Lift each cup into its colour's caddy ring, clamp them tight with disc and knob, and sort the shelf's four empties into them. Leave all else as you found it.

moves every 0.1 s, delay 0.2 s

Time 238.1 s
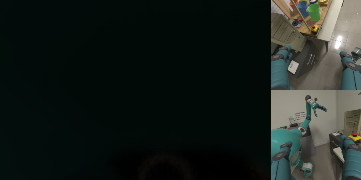C470 R562468293401507511511513598126t500425646i512574647m488574647e621531255 L450446325547575546542527413126t500575645i512426647m488426647e377460284 E514470

hold
R500498500 L500498500
R500495499e499495500 L500495499e500495498
R500490499e498490499 L500490499e499490498
R500486499e498485499 L500485499e499485496
R500482500e498482499 L500482499e499480494
R500478500e498478500 L500478499501500500500e499476491
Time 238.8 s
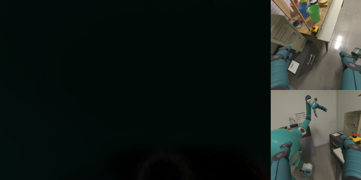C470 R562467293401507511511513598126t500425646i512574647m488574647e621531255 L450446325547575546542527413126t500575645i512426647m488426647e377459282 E514470

R500474500501500500500e499474501 L499474500e499472489
R500474500e500474501 L499474500e500471489
R500477500e499477500 L500478500e500474492
R500480500e498479499 L500480500e500477494
R500480500e499479499 L500480500e500477494
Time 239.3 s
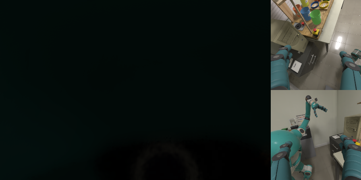C470 R562465292401507510511512599126t500425646i512574647m488574647e620529255 L449443324547575547542528413126t500575645i512426647m488426647e376455276 E514470

R500481500e499480499 L500480500e500478494
R500480500e499480499 L500480500e500478493
R500480500e499479499 L500480500e500478493
R500481499e498480499 L500481500e499478494
R500479499e498479499 L500479500e499477493
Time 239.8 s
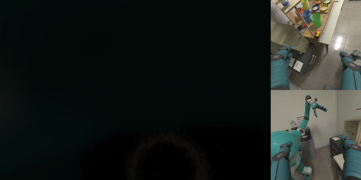C470 R562464291401507511511513599126t500425646i512574647m488574647e619528254 L449442323547575547542528413126t500575645i512426647m488426647e376453272 E514470

R500479500e498478499 L500479499e499476493
R500479500e498478498 L500478499e499476492
R500479500e498478497 L500479499e499476492
R500478499501500500500e498477497 L500478499501500500500e499475491
R500478499e498477497 L500478499e499474490
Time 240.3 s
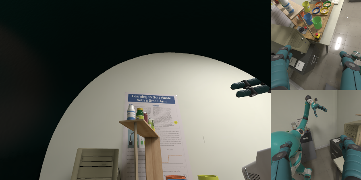C470 R561464290401507510511513599126t500425646i512574647m488574647e618528251 L449443322547575547542528413126t500575645i512426647m488426647e376451266 E514470

R500479500e497477497 L500478499e499473489
R500480500e496477496 L499480500e499473488
R500479499e497476495 L499479500e499471486
R500479499e497476494 L500479499e500470485
R500480500e495476494 L500480499e500470484
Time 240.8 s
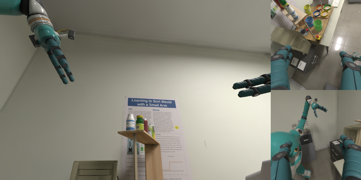C470 R561466288401507510511512599126t500425646i512574647m488574647e616528248 L448444320547575547542528414126t500575645i512426647m488426647e375449258 E514470

R500480500e494476493 L500481500e500468482
R500481500e494476491 L500481500e502466480
R501485501e494477489 L500484501e503465479
R501490502e493481488 L500490503e504467479
R501495503499501500500e495488491 L500496504499500500500e504477487
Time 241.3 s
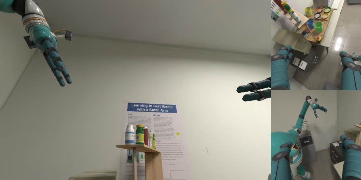C470 R560471286401507510511512599126t500425646i512574647m488574647e612531242 L448449318547575547542528414126t500575645i512426647m488426647e376445246 E514470

R501501503498501500500e498496495 L501501504
R500503503 L501502503499500500500
L500499500
hold
R500497498
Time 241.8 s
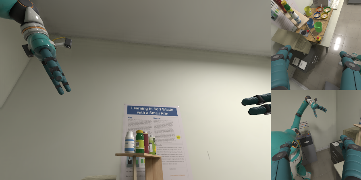C470 R560476288401507511512514598126t500425646i512574647m488574647e610533239 L448454320547576545541527413126t500575645i512426647m488426647e377443243 E514470

L500498499 E500651
hold
hold
hold
hold
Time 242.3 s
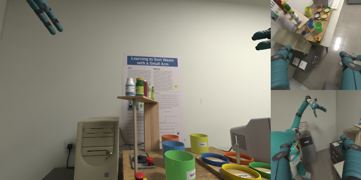C497 R560464281401507511511514598126t500425646i512574647m488574647e611521233 L448442313547576546542527413126t500575645i512426647m488426647e377432236 E514498

R500499499
hold
R504504497500502500500 L497503499500499499500
R508509495500504500500 L494508498499498497500
R512514492500507500500 L489517496499498497500
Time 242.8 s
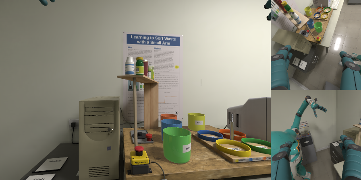C500 R561463280401507512513514598126t500425646i512574647m488574647e611521231 L447441312547575546542527413126t500575645i512426647m488426647e376432236 E514500

R516518489500509500500 L485525494498498498500
R518521489500510500500 L484531493498499498500e477569538
R519522489500511499500 L483534493499499498500e484577540
R520522488500511499500 L479536494498498498500e489571526
R522523486500512500500 L475538490498497497500e494567511
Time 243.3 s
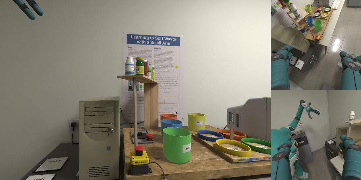C500 R570474275404507529529514595126t500425646i512574647m488574647e613530217 L440455309549574546546522414126t500575645i512426647m488426647e365462250 E514500

R523527485500513500500 L473542487498496496500e496571501
R524528485500514500500 L471544486498494495500e498569490
R524528485500514500500 L471543485498493495500e497559475
R524529485500514500500 L471544483499493495500e495551458
R524528485500513499500 L472542481499492494500e497547449
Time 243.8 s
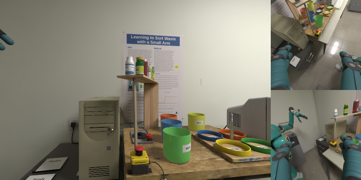C500 R583488268415507552552514584126t500425646i512574647m488574647e609541196 L426478303552570548555515418126t500575645i512426647m488426647e364499248 E514500

R524528486499513499500 L472542480499492494500e502544446
R523527487499513500500 L473542482500492495500e510545449
R519522489500511500500 L474543482500493495500e518546453
R513514492500507500500 L475543482500493495500e519535445
R507508496500504500500 L477542482499492495500e521528445
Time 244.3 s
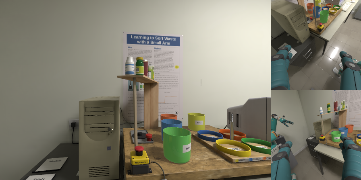C500 R596503261430507571571514569126t500425646i512574647m488574647e600549180 L410501294552564556568508427126t500575645i512426647m488426647e367525220 E514500

L478537483500492495500e526527455
L484529487500493495500
L490518492500494495500
L496509497500496497500
hold
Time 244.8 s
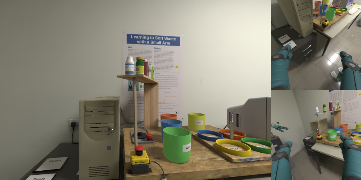C500 R598504260433507574574514566126t500425646i512574647m488574647e598550178 L400518286551559563578501437126t500575645i512426647m488426647e379538199 E514500

L500500500
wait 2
B501499500
B502497500
B504495501
B507492501
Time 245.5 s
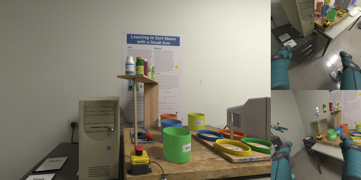C500 R598504260433507573574514566126t500425646i512574647m488574647e598550178 L400519286550559564579500438126t500575645i512426647m488426647e381539198 E514500

B509489501
B511487501
B513485502
B515483502
B516481502
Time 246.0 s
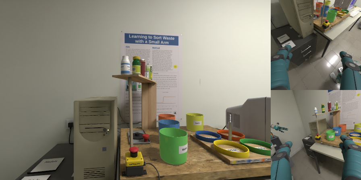C500 R598504260433507573574514566126t500425646i512574647m488574647e598550178 L400519286550559564579500438126t500575645i512426647m488426647e380539198 E514500

B518478502
B520476503
B521475503
B523473503
B525471503
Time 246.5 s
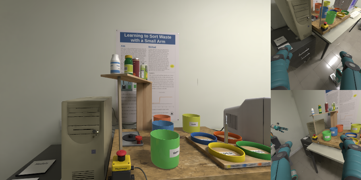C500 R598504260433507573574514566126t500425646i512574647m488574647e598550178 L400519286550559564579500438126t500575645i512426647m488426647e380539198 E514500

B526469503
B527468504
B528466504
B529465504
B530464504
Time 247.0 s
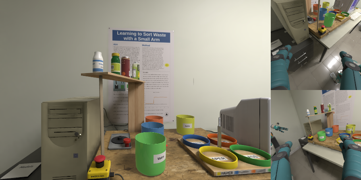C500 R598504260433507573574514566126t500425646i512574647m488574647e598550178 L400519286550559564579500438126t500575645i512426647m488426647e380539198 E514500

B531463504
B532462504
B533462504
B533461504
B533461504
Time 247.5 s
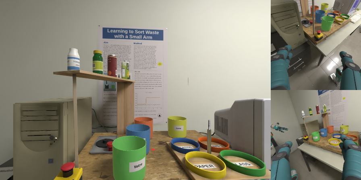C500 R598504260433507573574514566126t500425646i512574647m488574647e598550178 L400519286550559564579500438126t500575645i512426647m488426647e380539198 E514500

B534460504
B534460505
B534460505
B533461504
B533461504
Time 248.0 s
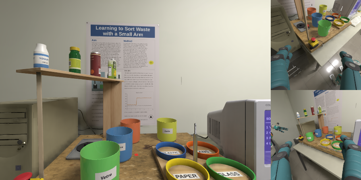C500 R598504260433507573574514566126t500425646i512574647m488574647e598550178 L400519286550559564579500438126t500575645i512426647m488426647e380539198 E514500

B532461504
B532462504
B531463504
B531464504
B530465504
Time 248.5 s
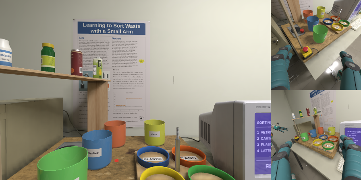C500 R598504260432507573574514566126t500425646i512574647m488574647e598550178 L400519286550559564579500438126t500575645i512426647m488426647e380539198 E514500

B528466504
B527468504
B526469503
B525471503
B524472503
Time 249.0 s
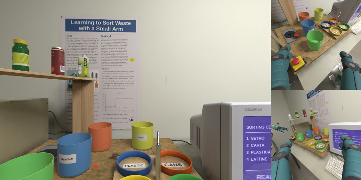C500 R598504260432507573574514566126t500425646i512574647m488574647e598550178 L400519286550559564579500438126t500575645i512426647m488426647e380539198 E514500

B522474503
B520476503
B518478502
B516480502
B515483502
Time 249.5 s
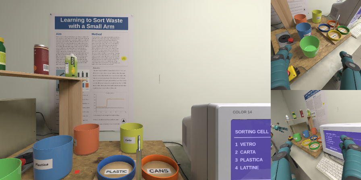C500 R598504260432507573574514566126t500425646i512574647m488574647e598550178 L400519286550559564579500438126t500575645i512426647m488426647e380539198 E514500

B513485502
B511487501
B509489501
B507491501
B505494501
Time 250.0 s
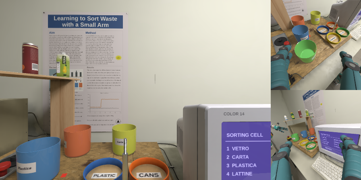C500 R598504260432507573574514566126t500425646i512574647m488574647e598550178 L400519286550559564579500438126t500575645i512426647m488426647e380539198 E514500

B503497500
hold
hold
hold
hold
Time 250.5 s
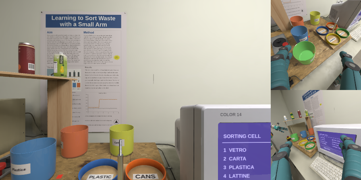C500 R598504260432507573574514566126t500425646i512574647m488574647e598550178 L400519286550559564579500438126t500575645i512426647m488426647e380539198 E514500

hold
E504501
E523509
E552522
E578533
E586536
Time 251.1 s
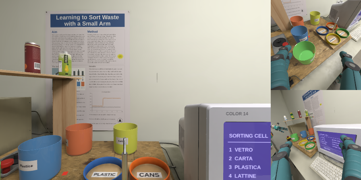C502 R601504252439507579579514560126t500425646i512574647m488574647e594549170 L406518294555559559573500432126t500575645i512426647m488426647e379538208 E519502

E572530
hold
hold
hold
hold
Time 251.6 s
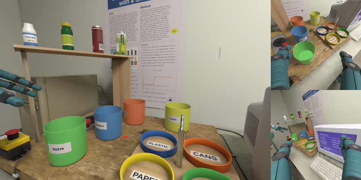C510 R605500217468507595594514531126t500425646i512574647m488574647e571545141 L434514321572559538547500412126t500575645i512426647m488426647e380534248 E538510

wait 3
E497505
E486522
E472542
E465552
E472542
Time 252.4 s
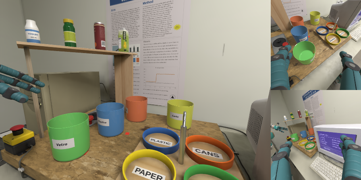C513 R605498219466507594593514533126t500425646i512574647m488574647e573544143 L432513319571559540549500413126t500575645i512426647m488426647e380533245 E537513

hold
hold
hold
hold
hold
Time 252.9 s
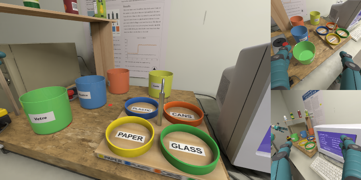C523 R604493232455507589589514544126t500425646i512574647m488574647e582539152 L421508311566559548559500419126t500575645i512426647m488426647e378528231 E530523

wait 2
Lt500503499i500497499m500497499
Lt500512493i500488494m500488494
Lt500520486i500479487m500479487
Lt500523482i500476484m500476484
Lt500517486i500482487m500482487
Lt500508492
hold
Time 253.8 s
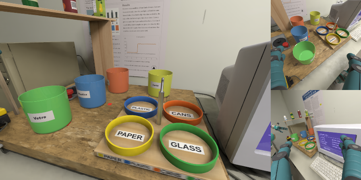C523 R604493232455507589589514544126t500425646i512574647m488574647e582539153 L421508311565559548559500419126t500597630i512404633m488404633e378528231 E530523

Li500499499m500499499
Lt500498502i500503502m500503502
L500503502500498500500t500490509i500512507m500512507
L499506506499496501500t500488510i500513508m500513508
L496511512499493502500t500488510i500512508m500512508
L493515519499490502500t500492506i500507505m500507505
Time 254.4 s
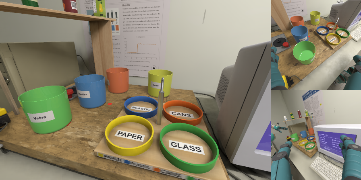C523 R604493232455507589589514544126t500425646i512574647m488574647e582539153 L421509311564559549560500420126t500596631i512405633m488405633e379528231 E530523

L494518519498488501500t500495503
L497519515498486502500t500499501
L501522513499487502500t500496502i500505502m500505502
L505525513499489502500t500485507i500513506m500513506
L507522512499493501500t500500501i500501500m500501500
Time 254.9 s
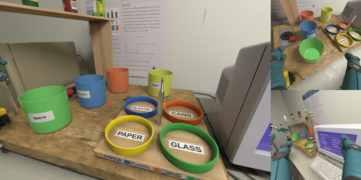C523 R604493232455507589589514544126t500425646i512574647m488574647e582539152 L418518320551563559576500435126t500586639i512414640m488414640e383532230 E530523

L506515509499496501500t500492504i500506503m500506503
L503508505t500505498i500496499m500496499
L501504501t500496502i500501501m500501501
Lt500505497i500497499m500497499
hold
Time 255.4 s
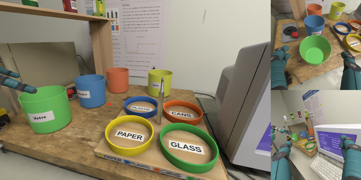C523 R604493232455507589589514544126t500425646i512574647m488574647e582539152 L421527325544564562581500442126t500579643i512420643m488420643e387535230 E530523

Lt500504498
hold
hold
L502505503t500499501i500501501m500501501
L504511506e509506502
L506516509
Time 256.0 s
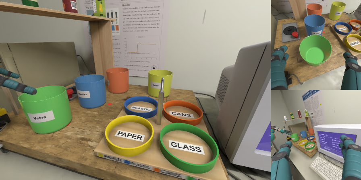C523 R604493232455507589589514544126t500425646i512574647m488574647e582539153 L421527325544564562581500442126t500583641i512418642m488418642e387536230 E530523

L508519511
L508521511
L508520511t500495503i500505503m500505503
L507517509t500494503i500506503m500506503
L505513507i500506503m500506503
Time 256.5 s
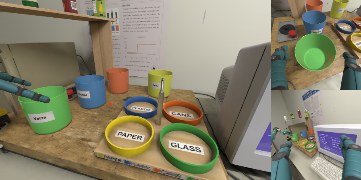C523 R604494232455507589589514544126t500425646i512574647m488574647e582539153 L425537331544564562581500442126t500582642i512420643m488420643e393540231 E530523

L502507504t500496502i500506502m500506502
Lt500498501i500505501m500505501
Lt500503498i500506500m500506500
Lt500503498i500499500m500505500
Li500498500m500504500
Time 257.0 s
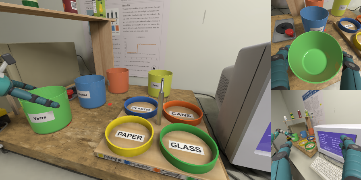C523 R604494232455507589589514544126t500425646i512574647m488574647e582539153 L426542333544564562581500442126t500576645i512428647m488429647e394541232 E530523

Lm500505500
hold
Lt500494502i500501500m500500501
Lt500487505i500506502m500503501
Lt500482506i500511503m500510502
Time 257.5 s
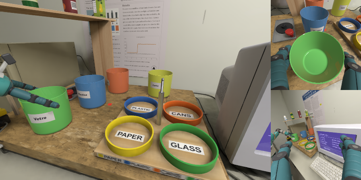C523 R604494232455507589589514544126t500425646i512574647m488574647e582539153 L426542333544564562581500442126t500579643i512427646m488435647e394541232 E530523

L500499500t500483505i500513504m500516503
L500493500i500512503m500519503
L500487500500501500500i500513503m500520503e497499508
L503484500500503500500
L507485501500504500500
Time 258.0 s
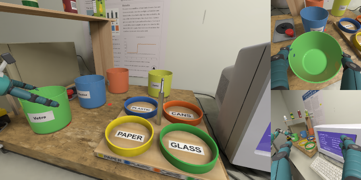C523 R604494232455507589589514544126t500425646i512574647m488574647e582539152 L426540333544564562581500442121t500570646i512431648m488433647e394540233 E530523

L517484502500508500500
L529485502500511500500
L539484503500514500500
L545485502500515500500e505497534
L548487498500516499500e509498533
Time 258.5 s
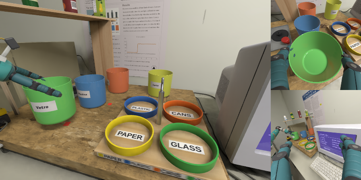C523 R604493232455507589589514544126t500425646i512574647m488574647e582539153 L436531334553565555572500431121t500570646i512432648m488434647e391537245 E530523

L549489494500516499500e510498530
L548491489500516500500e511498526
L546493484500516500500e513499522
L545496480500515500500t500488503m500520503e514501518
L545498477500515500500e515503515
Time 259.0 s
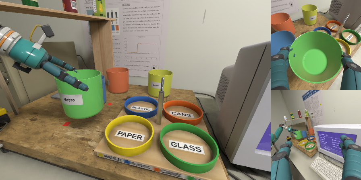C523 R604493232455507589589514544126t500425646i512574647m488574647e582539153 L463525330567564537549500413121t500570646i512432648m488434647e397537260 E530523

L544499474500514499500e516503514
L542500473500514499500e517504512
L542501472500513500500e519504512
L542500472500512500500e522503512
L543501473500511500500e525504512
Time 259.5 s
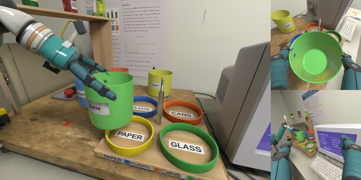C523 R604493232455507589589514544126t500425646i512574647m488574647e582539153 L487524316574564518523500403120t500571646i512432648m488435647e406538268 E530523

L544500475500509499500e528504512
L545498479500505499500e533504512
L546497483500501500500e537503512
L543496492500494500500e539502510
L538495501500488500500e538502507
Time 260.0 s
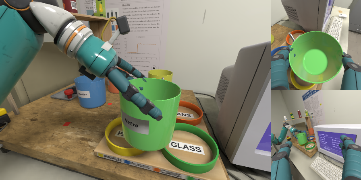C523 R604493232455507589589514544126t500425646i512574647m488574647e582539153 L512524303576564507509501400120t500571646i512432648m488435647e423540275 E530523

L533498505500487500500
L527503507500489499500
L517509506500494499500
L508511503500499500500
L502508501
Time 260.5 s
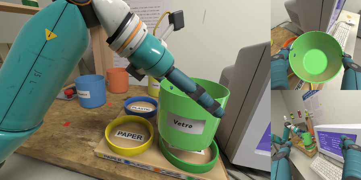C523 R604494232455507589589514544126t500425646i512574647m488574647e582539153 L530525304574564521527500404120t500571646i512432648m488435647e438541276 E530523

L500503501
hold
hold
hold
L501505498t500489503i500512503m500520503
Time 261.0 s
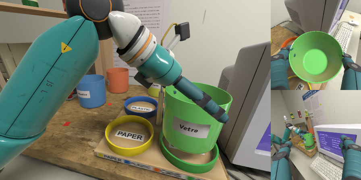C523 R604493232455507589589514544126t500425646i512574647m488574647e582539153 L531527305574564521527500404120t500571646i512432648m488435647e437542275 E530523

L503510496501500500500
L502513497
L500514499e495506489
L500514500
L500512500t500491503i500507502m500514502
L500508500t500497501i500502501m500505501
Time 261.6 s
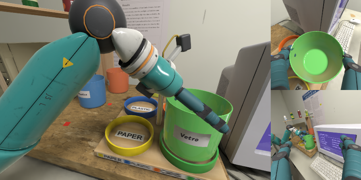C523 R604494232455507589589514544126t500425646i512574647m488574647e582539152 L532533304574564521527501404120t500572645i512434648m488436647e435544271 E530523

L500504500t500501500i500499500m500499500
Lt500502500i500498500m500498500
Lt500503500i500497500m500497500
Lt500503500i500497499m500496500
Lt500505498i500491496m500490498
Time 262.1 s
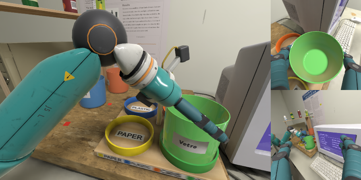C523 R604493232455507589589514544126t500425646i512574647m488574647e582539153 L532536304574564521527501404126t500575644i512430648m488433647e434545270 E530523

Lt500504498
Lt500502499i500495498m500494498
Lt500499500
hold
L500499500
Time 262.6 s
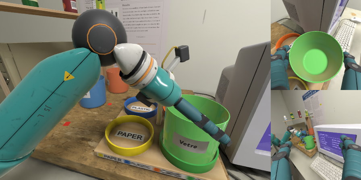C523 R604493232455507589589514544126t500425646i512574647m488574647e582539153 L532536304574564521527501404126t500579643i512422644m488422645e434545270 E530523

L500491500
L500481500
L500468500500499499500e516492515
L502460501500497499500t500504498i500496497m500496497e523490519
L507463503500496499500e526488520
L511472505501495498500e518485521
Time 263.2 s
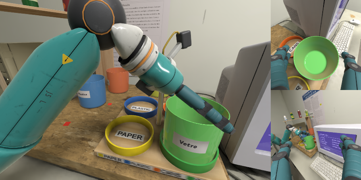C523 R604493232455507589589514544126t500425646i512574647m488574647e582539153 L532526304574563522528501404126t500579643i512422645m488422645e440541276 E530523

L510484512501494498500e505486520
L506494522501494498500
L500501535501493498500
L496504544501492497500
L493506549501491497500e493498503
